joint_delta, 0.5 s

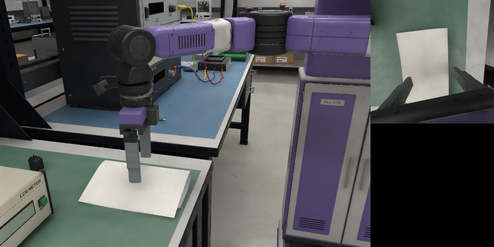R joints 110 90 -90 70 90 -90 39, 446 -622 900, 0 0 -100, -98 -18 0, 99. Torso joints 346. Camera 1025 -354 1256, -89 -25 -38, -26 96 -1

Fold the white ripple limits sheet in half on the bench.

R509497509505494493324505
